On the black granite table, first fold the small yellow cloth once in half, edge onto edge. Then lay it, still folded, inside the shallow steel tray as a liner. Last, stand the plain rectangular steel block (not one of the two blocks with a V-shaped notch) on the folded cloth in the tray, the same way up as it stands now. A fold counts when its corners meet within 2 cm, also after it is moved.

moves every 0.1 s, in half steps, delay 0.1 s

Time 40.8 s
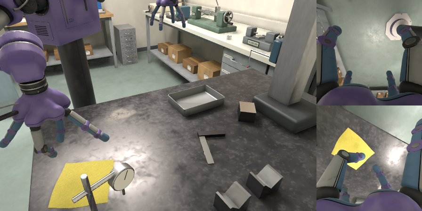C532 R422602367500600500494500600040t500470679i643500660m500529679r357500660 L511568609500600500460500408195t500610679i610500679m500390679r390500679

hold
R506500499
hold
hold
hold
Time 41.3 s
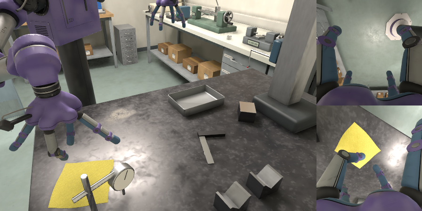C532 R429603366500600500493500600040t500470679i643500660m500529679r357500660 L511568609500600500460500408195t500610679i610500679m500390679r390500679

R519508493
R540518482
R557528475
R566532471499500498500
R570536471
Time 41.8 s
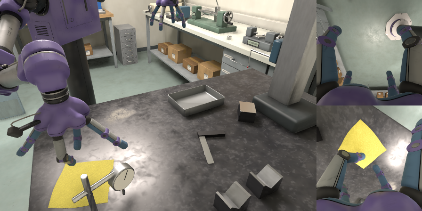C532 R436607363500600500493500600040t500470679i643500660m500529679r357500660 L511568609500600500461500408195t500610679i610500679m500390679r390500679

R570540473
R556544482
R538544492
R523538497
R513526498
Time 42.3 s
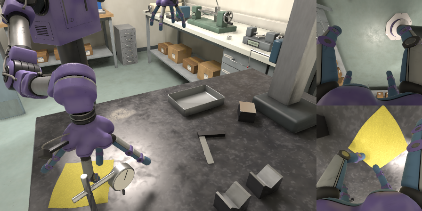C532 R451618357500600501493499600040t500470679i643500660m500529679r357500660 L511568609500600500461500408195t500610679i610500679m500390679r390500679

R506514499
hold
hold
hold
R500502500500502500500
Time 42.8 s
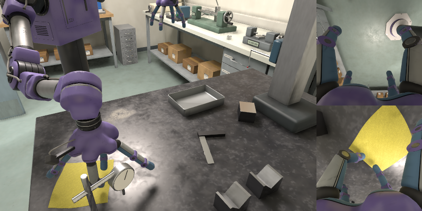C532 R453621357501600500493500600040t500470679i643500660m500529679r357500660 L511568609500600500461500408195t500610679i610500679m500390679r390500679

R500508500501502502500
R502512499
R503512501
R501510502
R498512501
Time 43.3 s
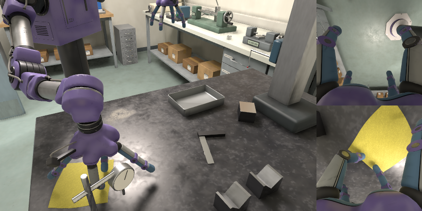C532 R453623357500600500493500600040t500470679i643500660m500529679r357500660 L511568609500600500461500408195t500610679i610500679m500390679r390500679

R500512500
R500512500
R500500500
hold
Rm500502501
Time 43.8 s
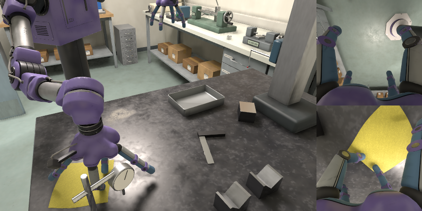C532 R453625357500600500493500600038t500471678i643500660m500529678r357500660 L511568609500600500461500408195t500610679i610500679m500390679r390500679

Rm500501500
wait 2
R500502500m500501501
R500504500
R500506500t500499501
R500508500
hold
R498510501
Rt500501500i502500498m500498500r498500498
Rt500504498i500500499m500494497r500500499
Rt500506497i496500504m500491496r505500504
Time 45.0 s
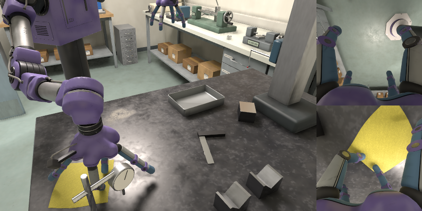C532 R453625357500600500493500600038t500471679i643500660m500529678r357500660 L511568609500600500461500408195t500610679i610500679m500390679r390500679

R501508502i493500506r507500506
R501506502i493500506m500496499r507500505
R501506502i493500505r505500503
R498508501t500500501i494500504r504500503
Rr507500504
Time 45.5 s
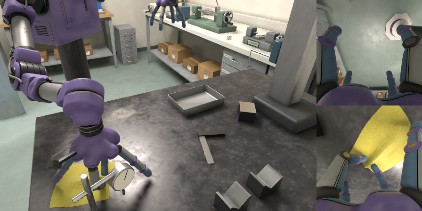C532 R453625357500600500493500600023t500478675i633500668m500520675r368500669 L511568609500600500460500408195t500610679i610500679m500390679r390500679

R500508500r507500504
Rt500499501i502500498m500499500r504500502
R499510503t500499501r505500502
Rr505500503
Rr506500503
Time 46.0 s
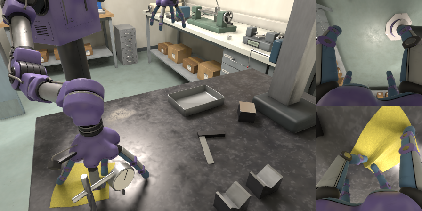C532 R453626357500600499493501600020t500480675i624500674m500519675r375500673 L511568609500600500461500408195t500610679i610500679m500390679r390500679

Rr505500502
Rr503500501
Ri506500496r503500501
Rr502500501
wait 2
Rt500500501i506500496m500498500r499500500
R499508503t500504499m500493497r499500499
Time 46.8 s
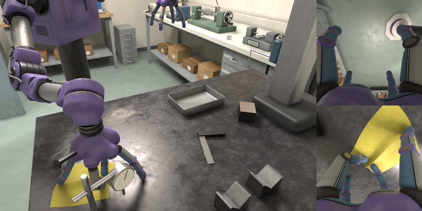C532 R453626357500600499493501600019t500480675i624500674m500519674r384500677 L511568609500600500461500408195t500610679i610500679m500390679r390500679

R499506503t500504499m500492496
R500504500t500504499m500493496r501500500
R500502500
Rm500498499
R500500500t500501500i504500497m500498500
hold
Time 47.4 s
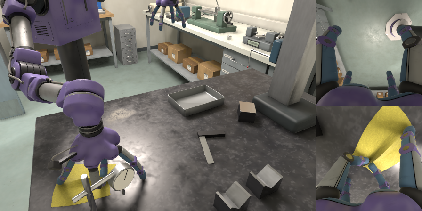C532 R453626357500600500493500600003t500486673i624500674m500509670r383500676 L511568609500600500461500408195t500610679i610500679m500390679r390500679

Rt500501500m500498500
Rt500502500m500498500
Rm500498500
Rt500503500m500497500
hold
Rt500503499m500496498
R500500500t500504499m500495498
R498492501501500497500
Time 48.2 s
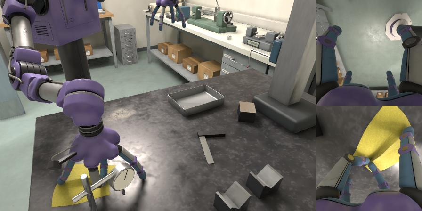C532 R453626357500600500493500600001t500488674i623500675m500508672r384500677 L511568609500600500461500408195t500610679i610500679m500390679r390500679

R496478500502500495500
R493462499500498491500t500504498m500494497
R491450500501498488500t500505498
R488436499502498486500m500493496
R487424496502498481500
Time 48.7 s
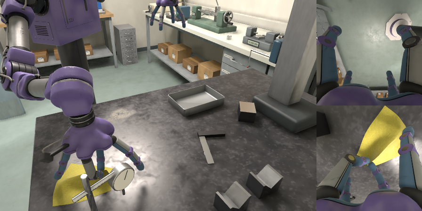C532 R452617357507600500492500600001t500489675i623500675m500509673r384500677 L511568609500600500461500408195t500610679i610500679m500390679r390500679

R482414496502500474500t500505497
R483404497504500469500m500492496
R488402504505500466500
R500408513505500466500
R525424539503502476500t500506497
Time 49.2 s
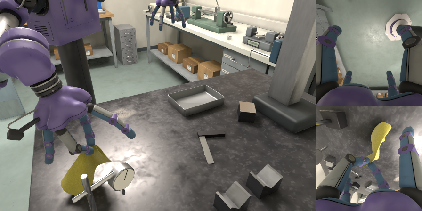C532 R450592357532595502492501600000t500488675i623500675m500508674r384500677 L511568609500600500461500408195t500610679i610500679m500390679r390500679

R552444561503504487500
R567466574502506495500
R570480579503506496500m500492495
R571490581501508497500
R571498581500508496500
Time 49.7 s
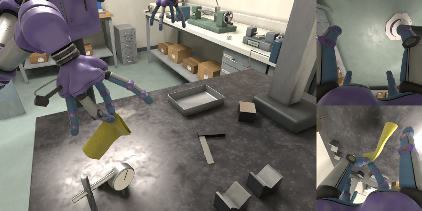C532 R464581375541591501497500600000t500489676i623500675m500509674r384500677 L511568609500600500460500408195t500610679i610500679m500390679r390500679

R570500583499510494500
R564502582498512492500
R560502577500512491500
R549506569502512490500
R540506556500510491500
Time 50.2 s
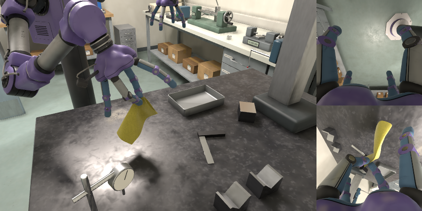C532 R482581397547588496508500600000t500489676i623500675m500509674r384500677 L511568609500600500461500408195t500610679i610500679m500390679r390500679

R533506546500508491500
R524506535501506493500
R515504524500506496500
R509502513
hold
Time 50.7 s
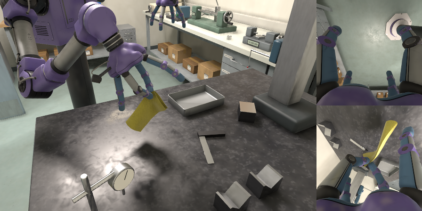C532 R489582407552585492515500599000t500489676i623500675m500509674r384500677 L511568609500600500461500408195t500610679i610500679m500390679r390500679

R500500500
hold
hold
hold
hold
